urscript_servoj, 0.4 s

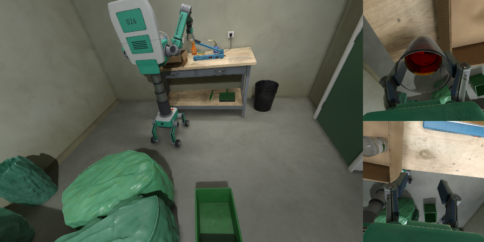R joints 154 18 15 93 -25 -66 16, 515 -315 1195, 0 0 -100, 1 -100 0, 61. L joints 133 27 54 98 -53 -74 54, 498 184 1143, 0 0 -100, 0 -100 0, 80. Torso joints 368. Base. Camera -1514 -950 1606, 71 34 -62, 32 -93 -16
servoj([2.6953, 0.3131, 0.2578, 1.6269, -0.4284, -1.1601, 0.2823]) # right
rq_move(121) # right
servoj([2.3250, 0.4746, 0.9346, 1.7185, -0.9322, -1.2974, 0.9405]) # left
rq_move(80) # left
set_torso([0.368])
set_base([0.000, 0.000, 0.0000])

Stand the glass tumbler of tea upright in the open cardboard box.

servoj([2.6957, 0.3140, 0.2575, 1.6293, -0.4286, -1.1584, 0.2825]) # right
servoj([2.2773, 0.2429, 1.0193, 1.5395, -0.8541, -1.3180, 1.0112]) # left
rq_move(102) # left
